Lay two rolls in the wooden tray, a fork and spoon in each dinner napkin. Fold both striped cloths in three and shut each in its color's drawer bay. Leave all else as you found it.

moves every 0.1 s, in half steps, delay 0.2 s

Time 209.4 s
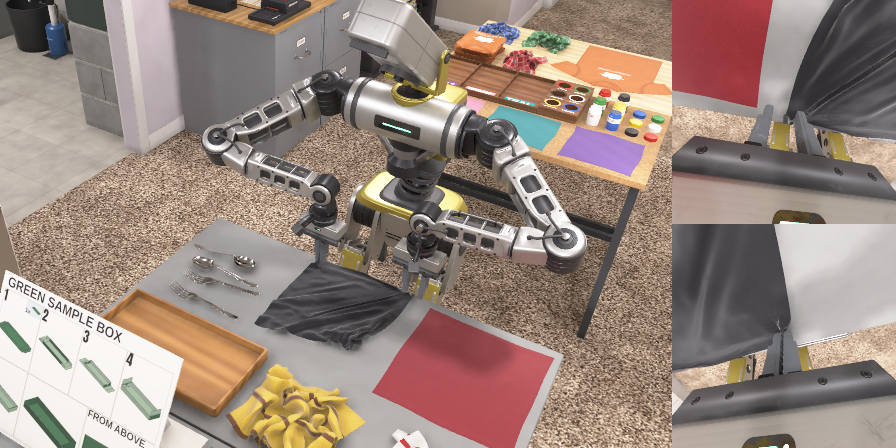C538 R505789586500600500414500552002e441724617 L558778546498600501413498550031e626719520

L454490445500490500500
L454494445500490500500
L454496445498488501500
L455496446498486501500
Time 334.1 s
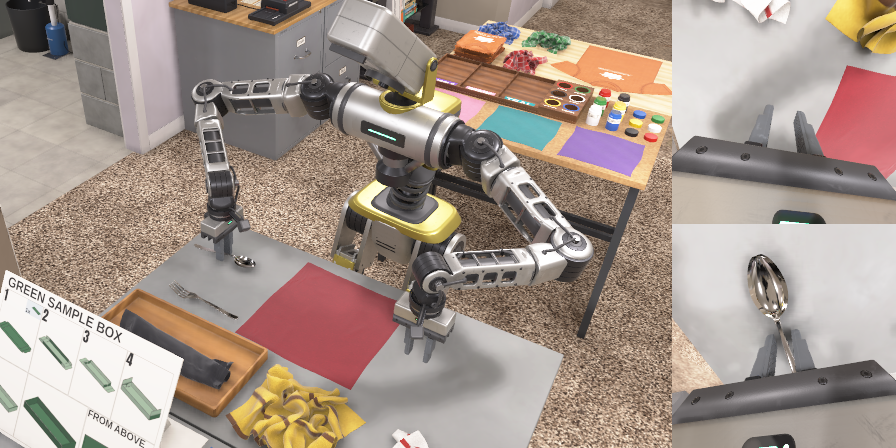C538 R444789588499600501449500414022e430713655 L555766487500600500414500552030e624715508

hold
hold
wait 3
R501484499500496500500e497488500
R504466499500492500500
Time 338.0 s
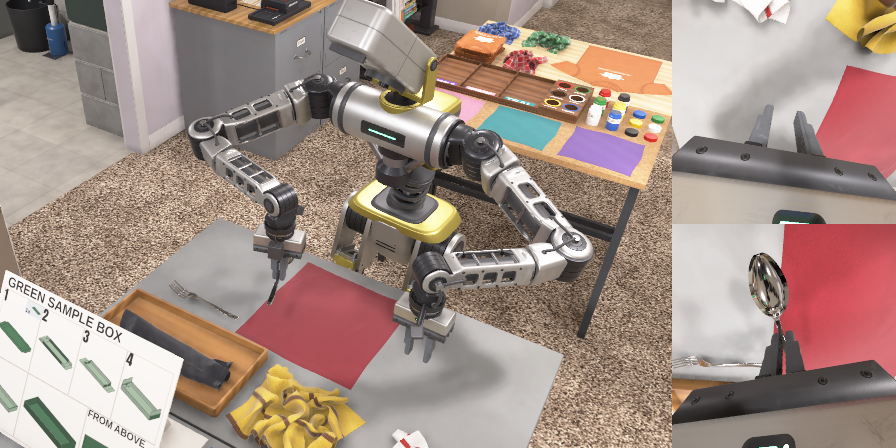C538 R483774550499600500599501487006e436714603 L555766487500600500414500552030e624715508

R530502474500466500500e521502467
R530502474500466500500 Le499494499
R530502477500466500500
R530504477499464499500
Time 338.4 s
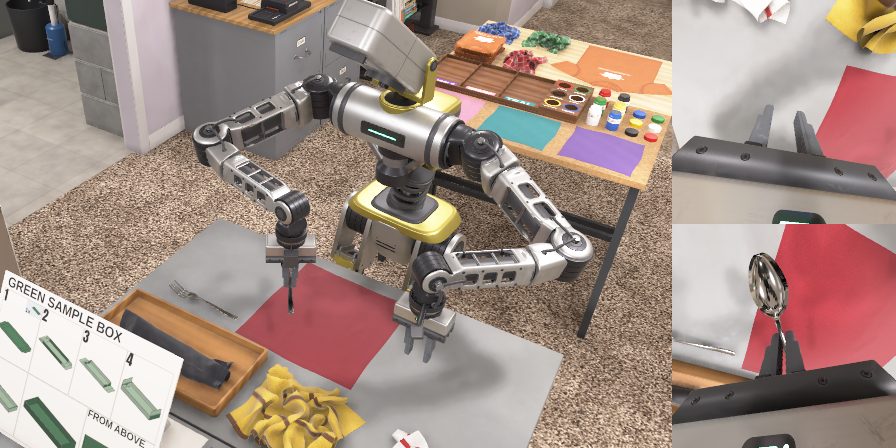C538 R489774545499600501599501513006e441714596 L555766487500600500414500552030e624714508

R529504475499464499500
R529504475500466500500
R529506478500466500500
R527506480500466500500
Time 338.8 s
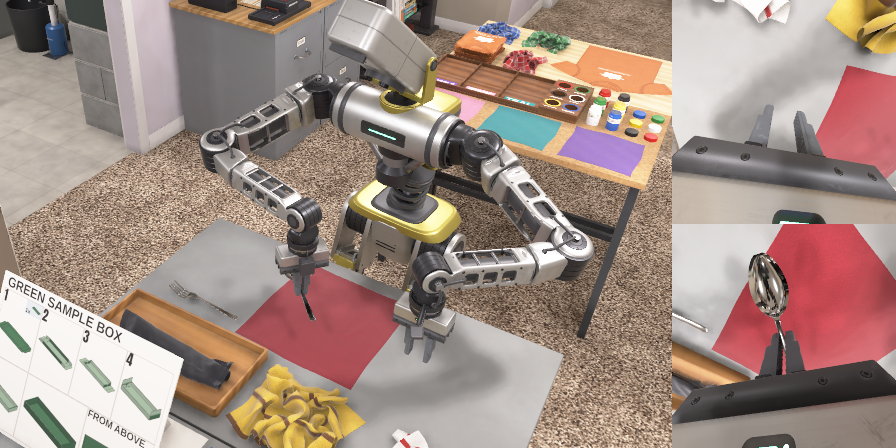C538 R496775539499600501592501540006e446714589 L555766487500600500414500552030e624714508

R526506478500466500500
R525508477500466500500
R525510479500466500500
R523512481500466500500
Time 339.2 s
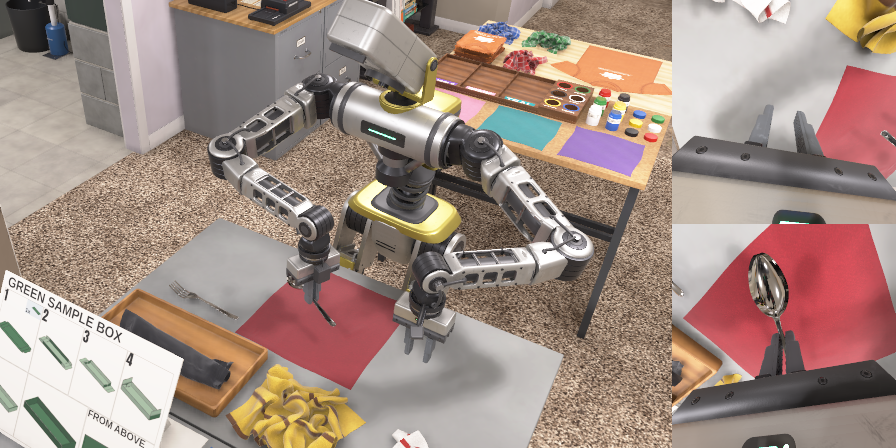C538 R502777535499600501578501562006e452714584 L555766487500600500414500552030e624714508

R520520484500466500500
R517528486500468500500
R513534490500476500500
R506536495500486500500
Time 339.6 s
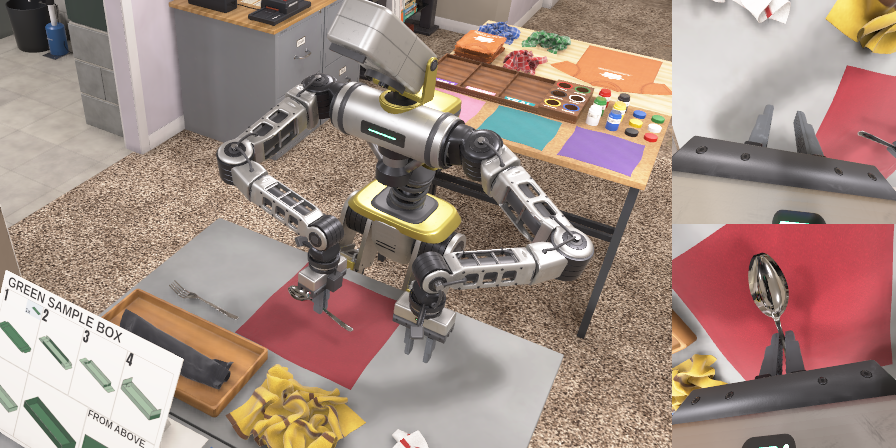C538 R507781531499600501559500581006e457715580 L555766487500600500414500552030e624714508

R503522497499494499500
hold
R500500500500500500500
hold
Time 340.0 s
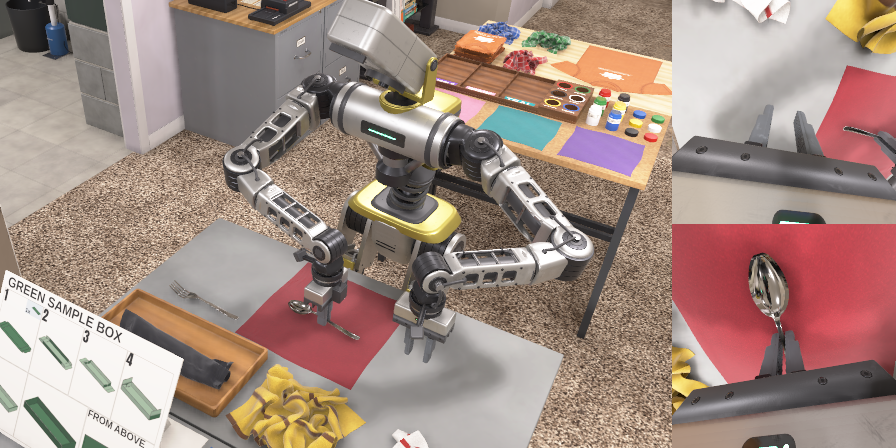C538 R508786529499600500551500586006e459718579 L555766487500600500414500552030e624714508

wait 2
R500502500
R499506499
R499508499
R499506499
R499506499
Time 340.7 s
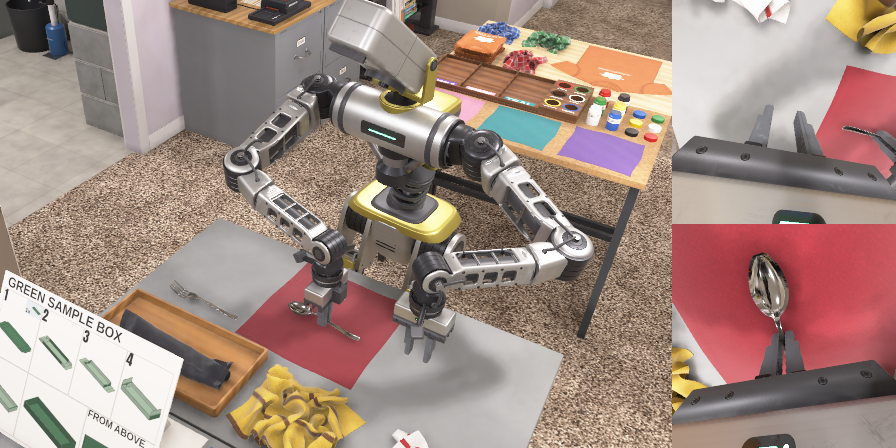C538 R508787529499600500551500586006e459718579 L555766487500600500414500552030e624714508

R499506499
R500504500
R500502500
hold
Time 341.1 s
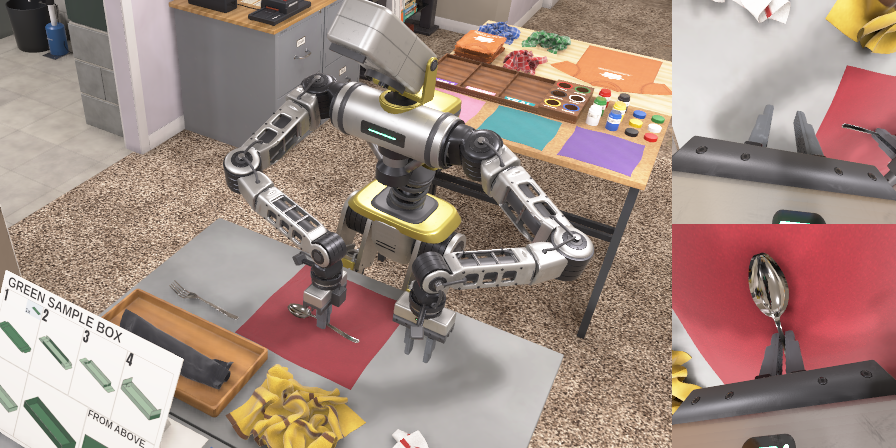C538 R508789529499600500551500586006e459719579 L555766487500600500414500552030e624714508

hold
R500500500501500501516
hold
R500500500
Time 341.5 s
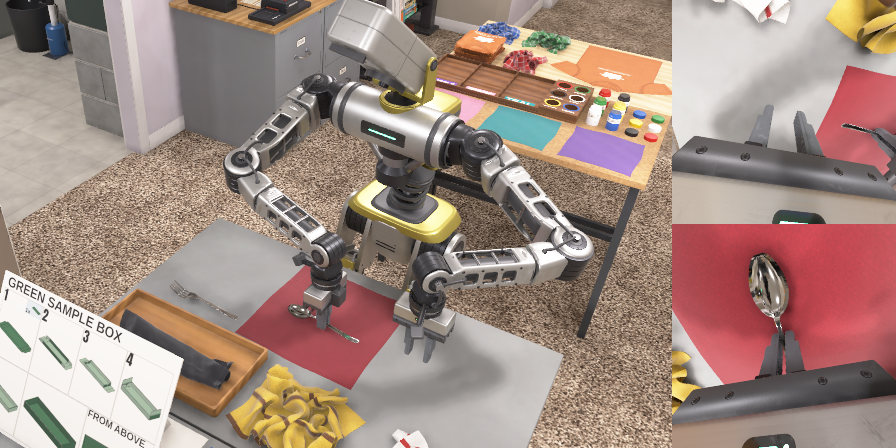C538 R508789529499600500551500586006e459719579 L555766487500600500414500552030e624714508

hold
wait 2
R500484500
R500464500
R489448503
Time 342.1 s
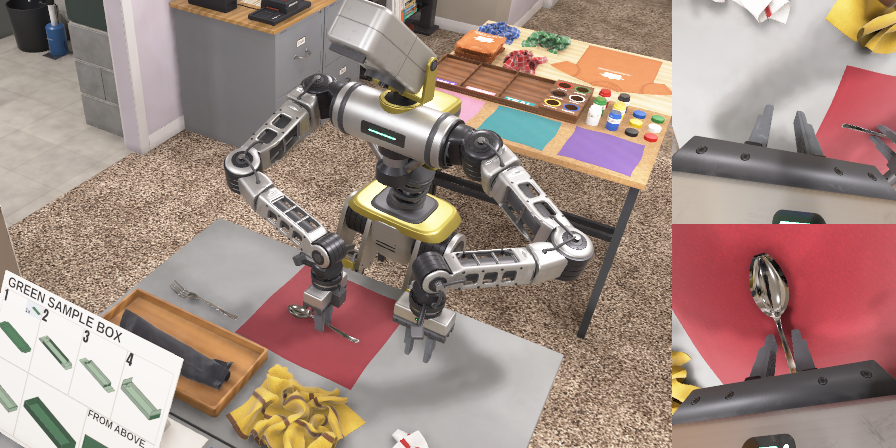C538 R508789529499600501551500586022e459718579 L555766487500600500414500552030e624714508

R474444505500500500504
R454454510
R436470517
R427482519
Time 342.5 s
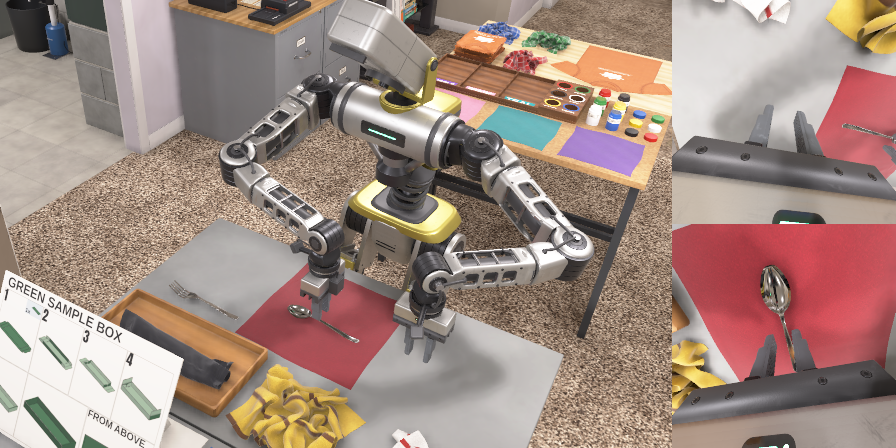C538 R504777530499600500551500586026e453712582 L555766487500600500414500552030e624714508

R425488516
R425492516
R425492516
R423494518
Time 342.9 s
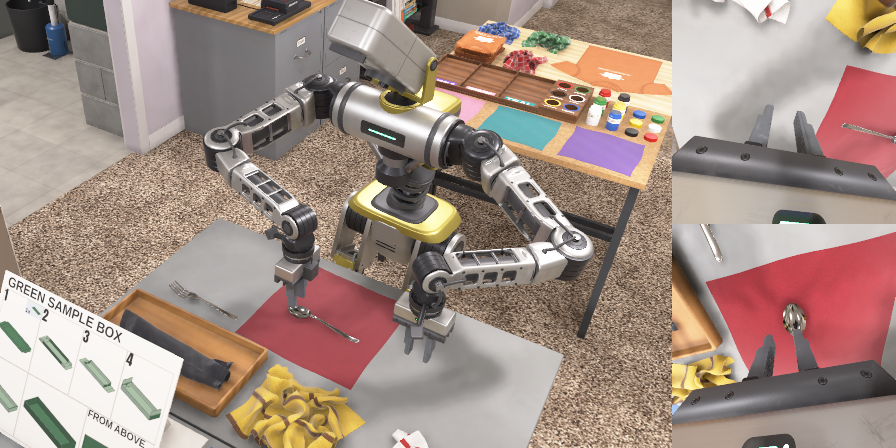C538 R488774534499600500551500586026e444710591 L555766487500600500414500552030e624714508

R423496518
R423500515
R423504512
R425506513
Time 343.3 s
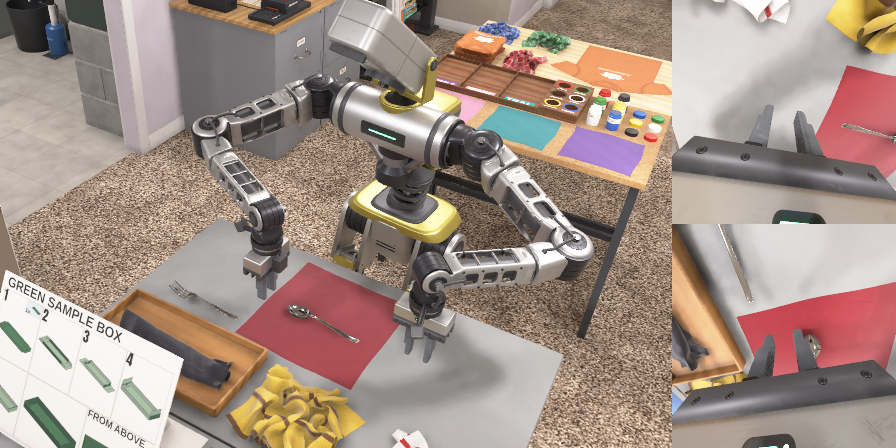C538 R471772537499600501551500586026e437708601 L555766487500600500414500552030e624714508

R423506515
R423508515500498500500
R425512513
R427520516
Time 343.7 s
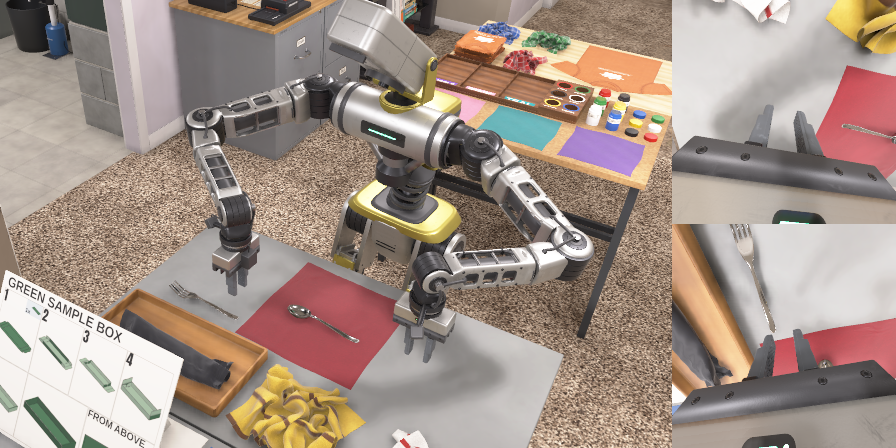C538 R454774540499600501551500586026e433708609 L555766487500600500414500552030e624714508

R437528518
R460534513
R481534507
R494524503
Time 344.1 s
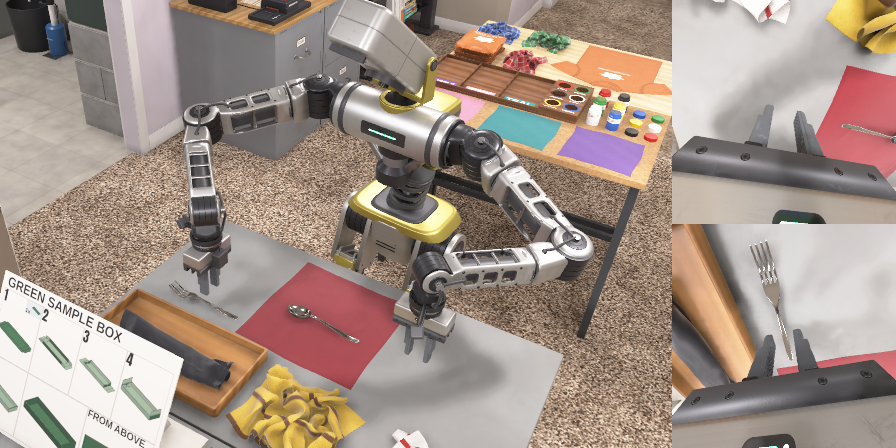C538 R439779544499600501550500586026e431710614 L555766487500600500414500552030e624714508

hold
hold
hold
hold
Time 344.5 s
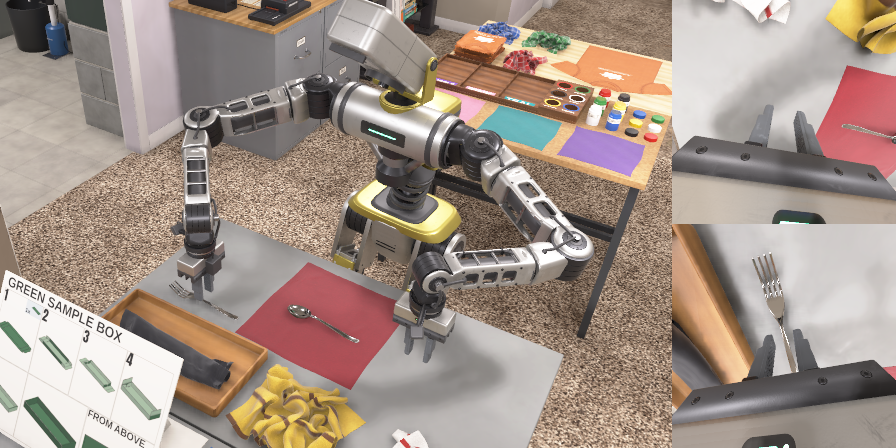C538 R438783544499600501550500586026e431711614 L555766487500600500414500552030e624714508

R501502499500500500503
R503506497500500500496
R504512496
R503518497
R501520499
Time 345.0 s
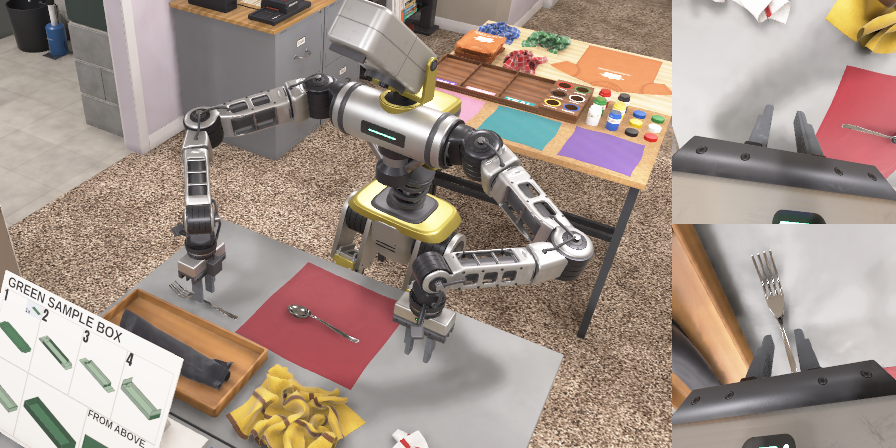C538 R439784544499600501550500587022e432712613 L555766487500600500414500552030e624714508

R501518499
R501514499
R500510500
hold
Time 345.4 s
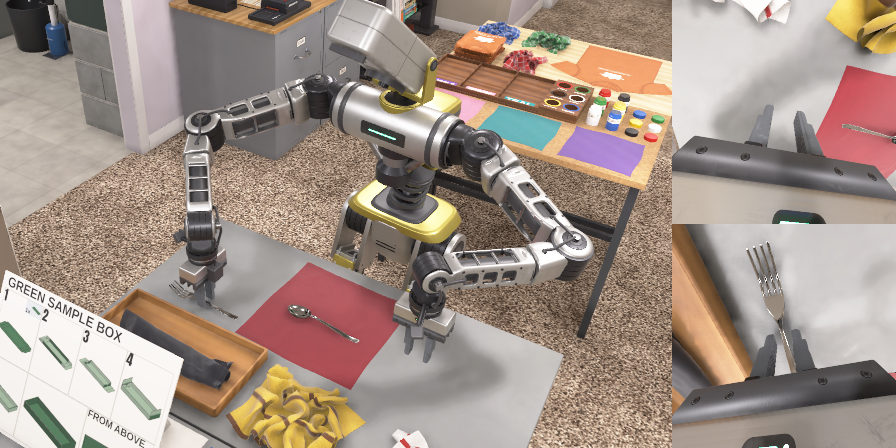C538 R439788544499600501550500586022e432714612 L555766487500600500414500552030e624714508

hold
hold
R500500500500500500478
hold
hold
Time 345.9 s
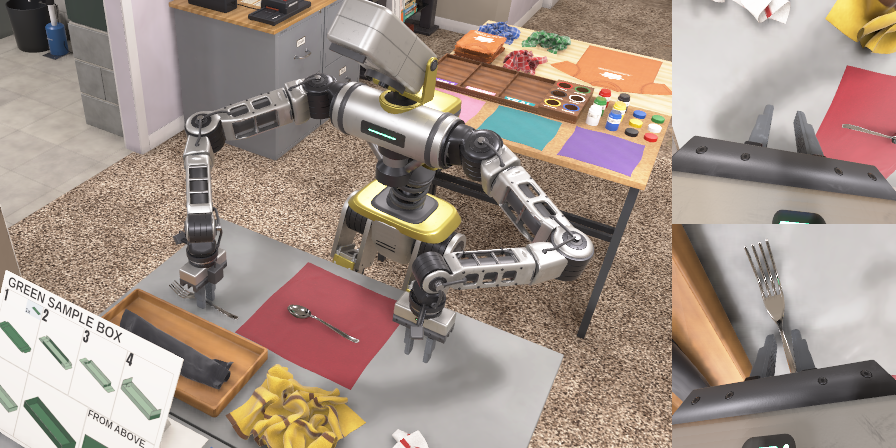C538 R439789544499600501550500586018e432714612 L555766487500600500414500552030e624714508

hold
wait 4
R501484501
R504466502
R516450499
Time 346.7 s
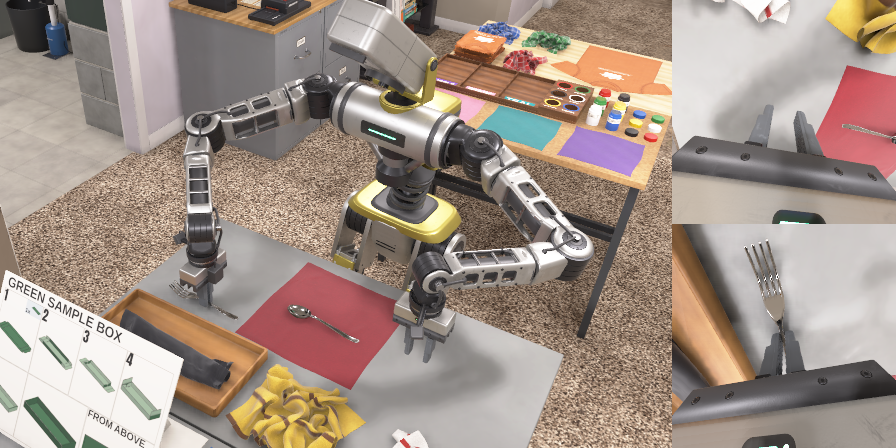C538 R439787544499600501550500587007e432714613 L555766487500600500414500552030e624714508

R530444497
R550454492
R565468488
R571478485
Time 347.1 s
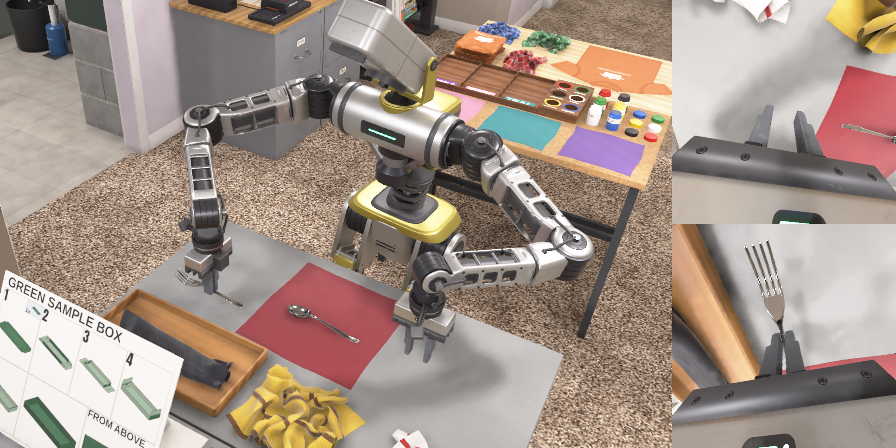C538 R446777543499600500550500586007e432709612 L555766487500600500414500552030e624714508

R571484482
R574488482
R575490484e518492461
R574494482
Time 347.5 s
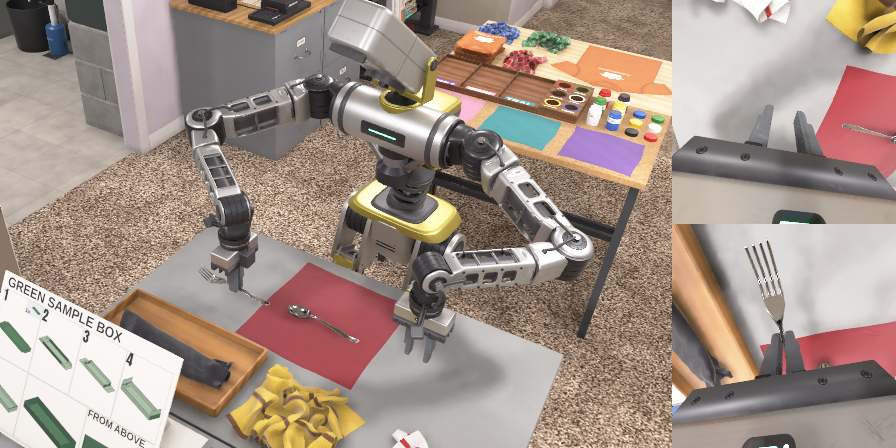C538 R462773539499600501550500586007e435709605 L555766487500600500414500552030e624714508

R574498482
R574502485
R574504485
R573506484
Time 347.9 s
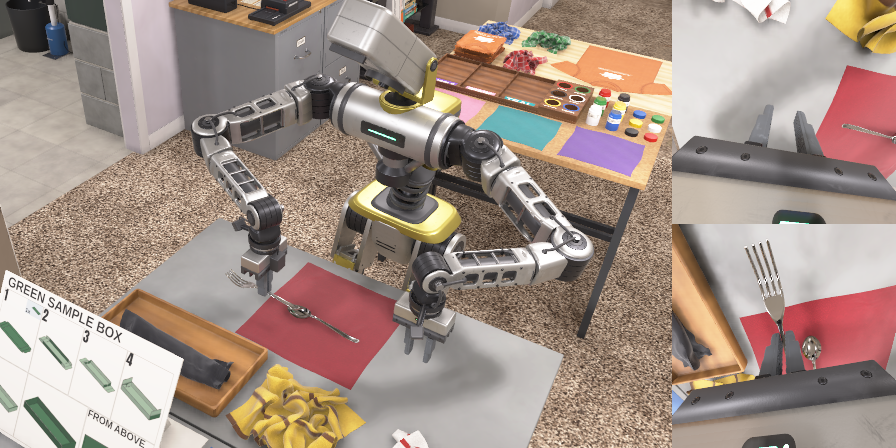C538 R478772536499600501550500586007e440709596 L555766487500600500414500552030e624714508

R573506484500502500500
R574508485
R575514487
R568524488
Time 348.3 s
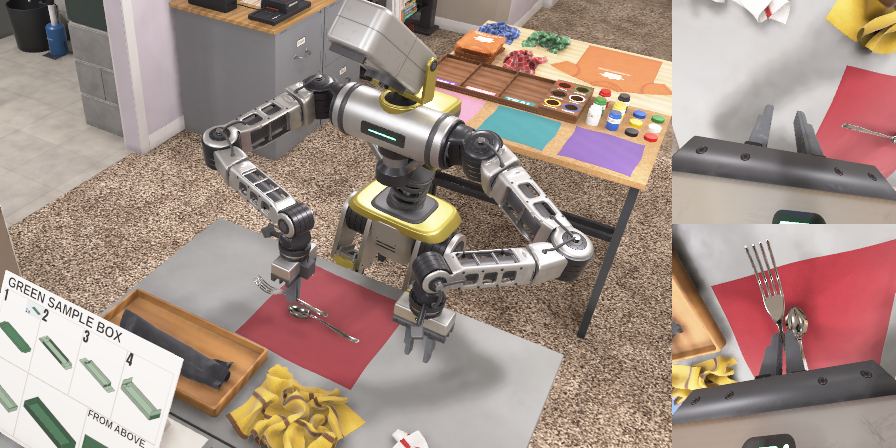C538 R494773532499600501551500586007e448710586 L555766487500600500414500552030e624714508

R557534487
R534538492
R514536498
R501520499
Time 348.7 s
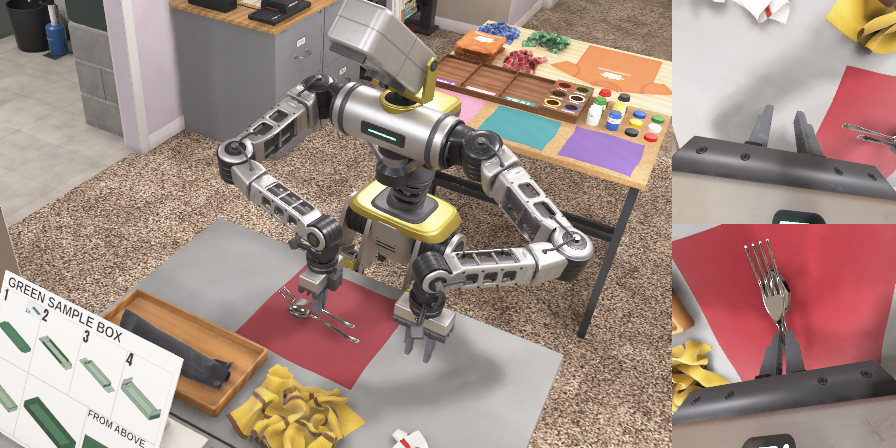C538 R507780530499600501551500586007e457715580 L555766487500600500414500552030e624714508

hold
hold
R500500500
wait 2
R500502500
R500504500
R500506500
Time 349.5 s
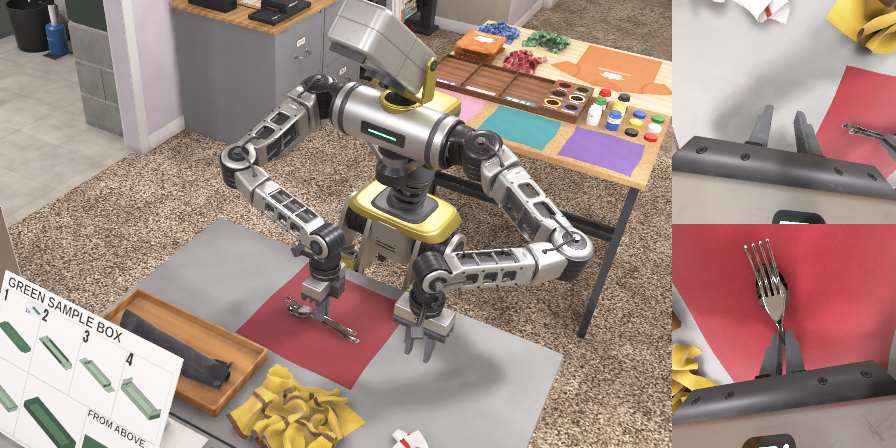C538 R507783530499600501551500586007e457716580 L555766487500600500414500552030e624714508

R500506500
R500506500500502500500
R499506499
R499504499
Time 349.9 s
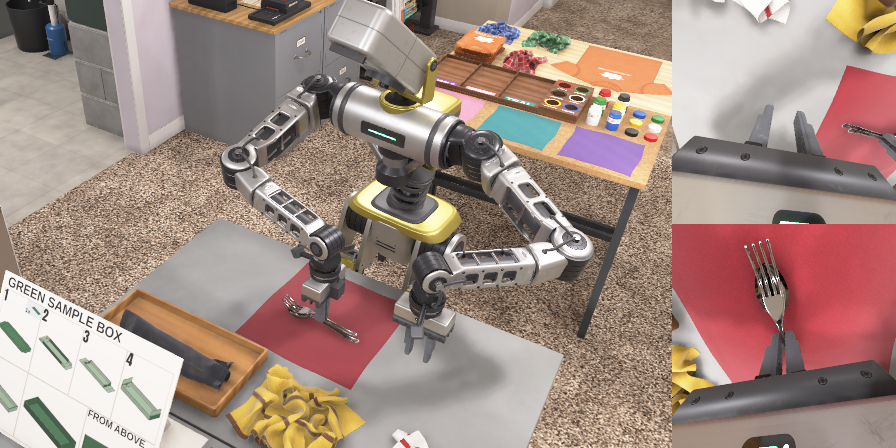C538 R507784530499600501551500586007e457717580 L555766487500600500414500552030e624714508

R500504500
hold
hold
R501500499
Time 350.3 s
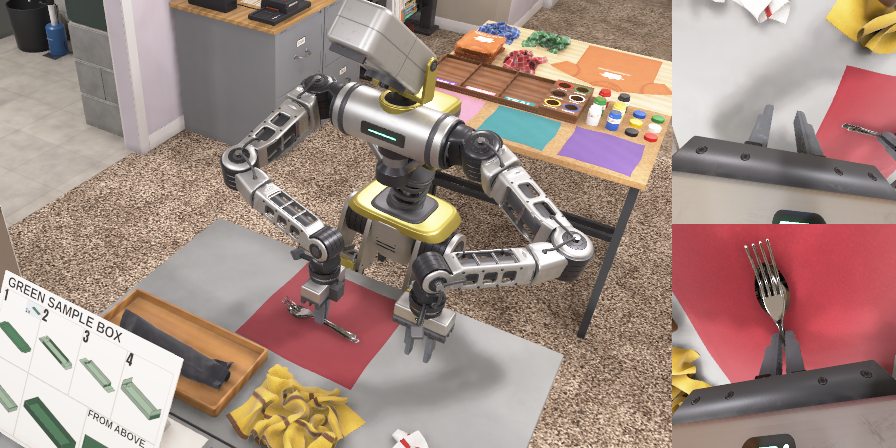C538 R507786530499600501552500586007e458717580 L555766487500600500414500552030e624714508

hold
hold
R499500501500500500515
hold
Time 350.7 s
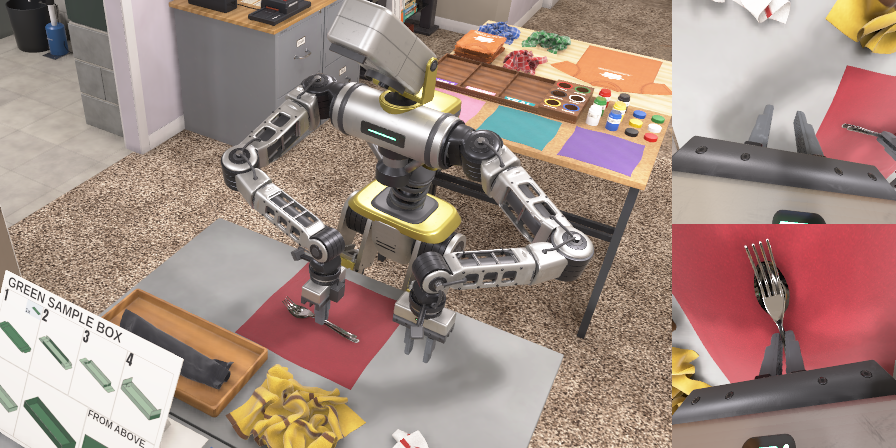C538 R507786529499600501552500586007e458717580 L555766487500600500414500552030e624714508

R500500500
hold
hold
hold
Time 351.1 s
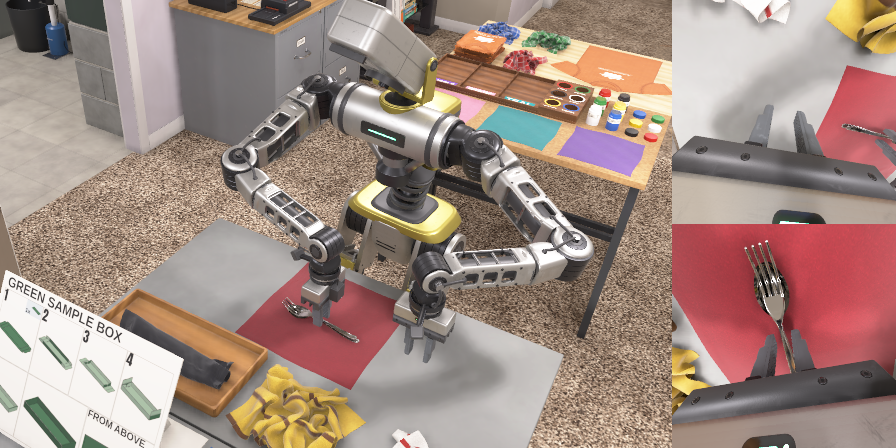C538 R507786529499600501552500586022e458717580 L555766487500600500414500552030e624714508

R500484500 L496500501
R500466500500498500500 L490500504
R492450500500494500500 L479500509
R483446500500488500505 L468502513
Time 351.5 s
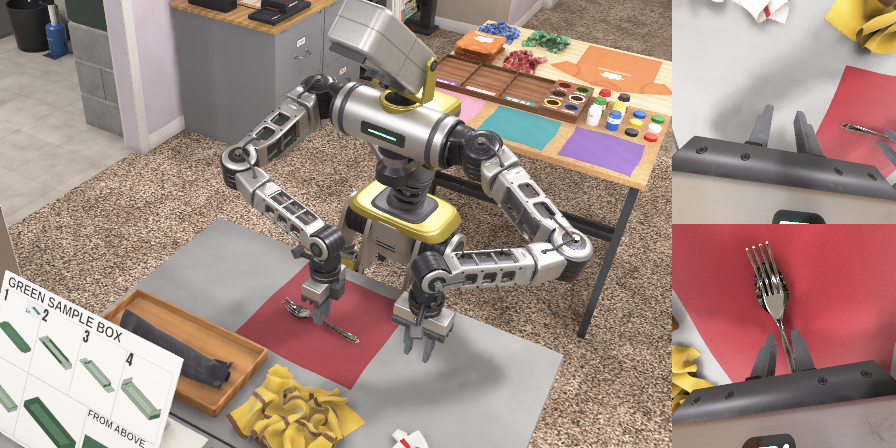C538 R507782529499600501551500586022e457716580 L554766487500600500414500552030e624714508

R473460498500478500500 L466504510
R465480498501470499500 L469504502500500500503
R459490497501466499500 L472504499
R456492497500466500500 L475506499500500500497
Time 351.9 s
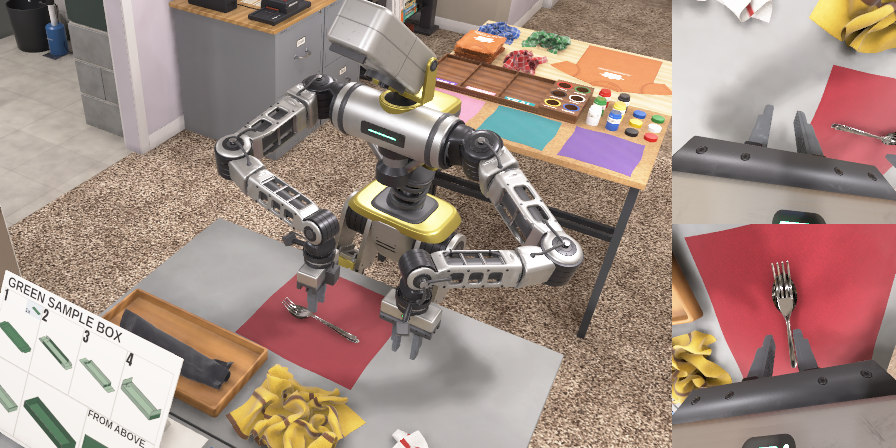C538 R501773529499600501537500593027e453711582 L548767489500600500414500552032e618717506

R458494496500466500500 L476506498
R460494496500466500500 L477506497500500500495
R460496496500466500500 L477506497500500500505
R460496496501466501504 L477506497
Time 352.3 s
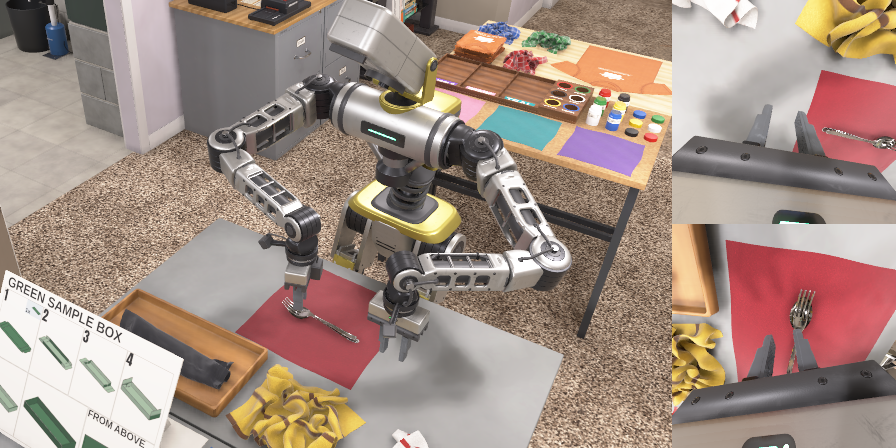C538 R492772528499600500512500599027e449709585 L542768489500600500414500551033e612718504

R462498498501466501500 L477506497
R463498496500466500497 L479506495
R463500496500466500500 L477506497
R465500495500466500500 L477508499
